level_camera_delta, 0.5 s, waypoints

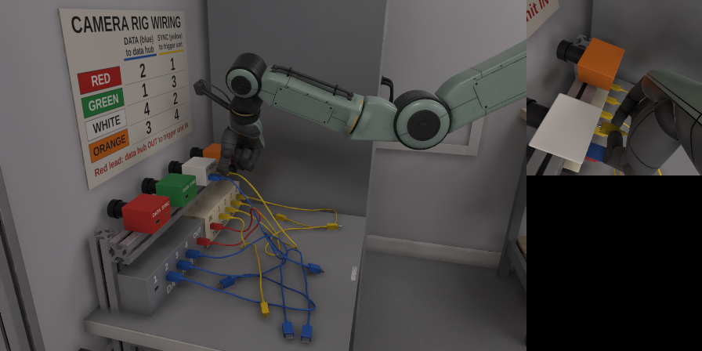R -89 350 909, -36 92 -17, 34 29 89, 0, tips 21 43 128, 24 68 132, 8 54 77, -13 51 68. Camera 512, 0 36 93, 100 0 0

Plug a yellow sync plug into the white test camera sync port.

R482497501500500501501t506524486i506476483m500499500r500500499
